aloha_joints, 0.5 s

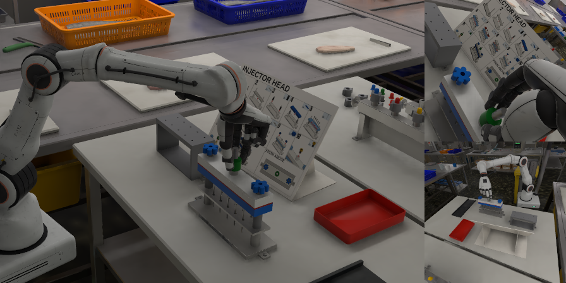R joints 58 18 75 8 96 -110, 478 -408 1057, 1 1 -100, 94 33 1, 24, tips 22 41 176, 34 86 178, 9 88 178, -14 61 80, -31 60 72. Torso joints 383. Base. Camera -518 -1332 1811, 62 63 -46, 72 -69 4
[1.010, 0.314, 1.305, 0.140, 1.678, -1.928, 0.18, 0.022, 0.041, 0.176, 0.034, 0.086, 0.178, 0.009, 0.088, 0.178, -0.014, 0.061, 0.080, -0.031, 0.060, 0.072, 0.383, 0.000, 0.000, 0.000]

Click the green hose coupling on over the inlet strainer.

[1.008, 0.311, 1.309, 0.141, 1.674, -1.926, 0.07, 0.025, 0.069, 0.167, 0.031, 0.071, 0.173, 0.008, 0.074, 0.172, -0.014, 0.061, 0.079, -0.031, 0.060, 0.072, 0.384, 0.000, 0.000, 0.000]
